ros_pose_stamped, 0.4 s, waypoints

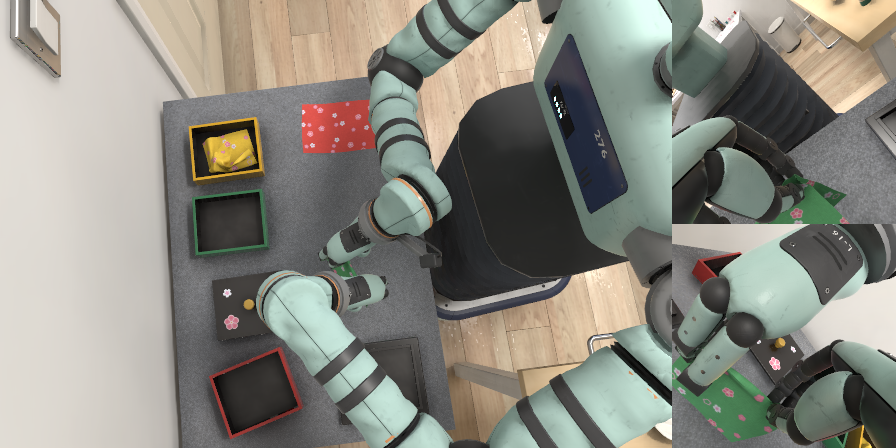R 410 50 110, 1 0 -100, 99 13 1, 0, tips 13 38 102, 18 49 104, 4 50 104. L 396 120 108, -1 0 -100, 99 14 -1, 0, tips 13 -35 103, 18 -45 104, 3 -47 104. Base. Camera 440 169 918, -3 -21 -98, -97 23 -2
right_pose: {position: {x: 0.4097, y: 0.0505, z: 0.1097}, orientation: {x: 0.660, y: 0.751, z: 0.000, w: 0.004}}
right_gripper: {position: 0.0000}
right_thumb: {thumb_x: 0.0127, thumb_y: 0.0382, thumb_z: 0.1016}
right_index: {index_x: 0.0178, index_y: 0.0485, index_z: 0.1042}
right_middle: {middle_x: 0.0036, middle_y: 0.0497, middle_z: 0.1037}
left_pose: {position: {x: 0.3965, y: 0.1195, z: 0.1079}, orientation: {x: -0.657, y: -0.754, z: 0.002, w: 0.003}}
left_gripper: {position: 0.0000}
left_thumb: {thumb_x: 0.0126, thumb_y: -0.0351, thumb_z: 0.1026}
left_index: {index_x: 0.0182, index_y: -0.0454, index_z: 0.1042}
left_middle: {middle_x: 0.0035, middle_y: -0.0467, middle_z: 0.1038}
base: {forward: 0.0000, left: 0.0000, turn_left: 0.000}

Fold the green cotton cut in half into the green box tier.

right_pose: {position: {x: 0.4339, y: 0.0425, z: 0.1119}, orientation: {x: 0.589, y: 0.808, z: 0.002, w: 0.003}}
right_gripper: {position: 0.0002}
right_thumb: {thumb_x: 0.0140, thumb_y: 0.0425, thumb_z: 0.0999}
right_index: {index_x: 0.0173, index_y: 0.0438, index_z: 0.1027}
right_middle: {middle_x: 0.0036, middle_y: 0.0498, middle_z: 0.1037}
left_pose: {position: {x: 0.4101, y: 0.1086, z: 0.1100}, orientation: {x: -0.589, y: -0.808, z: 0.001, w: 0.000}}
left_gripper: {position: 0.0002}
left_thumb: {thumb_x: 0.0142, thumb_y: -0.0422, thumb_z: 0.0999}
left_index: {index_x: 0.0174, index_y: -0.0388, index_z: 0.1014}
left_middle: {middle_x: 0.0035, middle_y: -0.0471, middle_z: 0.1033}
base: {forward: 0.0001, left: 0.0001, turn_left: 0.000}
